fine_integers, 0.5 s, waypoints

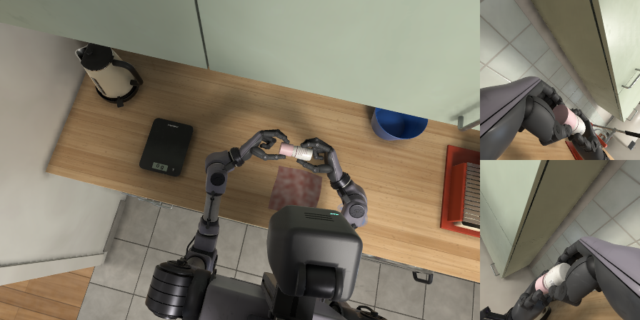R 480 -27 1173, 0 100 0, 90 0 43, 33, tips 15 22 124, 23 70 125, 5 70 125, -12 43 56, -28 40 51. L 480 36 1173, 0 -100 0, -96 0 -28, 30, tips 16 -23 124, 22 -69 125, 5 -67 125, -12 -43 56, -28 -40 50. Base. Camera 187 104 2094, 24 6 -97, 24 -97 0
47980,-2688,117293,-9626,-15262,-15308,3322,1462,2173,12440,2252,6986,12546,500,7004,12522,-1176,4275,5588,-2769,3992,5099,48021,3642,117273,10541,-14146,14164,3003,1630,-2297,12434,2244,-6891,12510,500,-6708,12474,-1181,-4324,5573,-2777,-4021,5032,0,0,0

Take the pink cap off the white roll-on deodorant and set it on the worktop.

48024,-2007,117318,-4851,-19486,-19558,1856,1898,5909,11026,2059,4860,11842,500,5070,11695,-1166,4279,5580,-2748,3999,5092,48105,4779,117300,13593,-9373,9424,1571,1930,-5899,11034,2146,-5017,11919,500,-5068,11693,-1173,-4333,5575,-2745,-3983,5074,1,-1,0
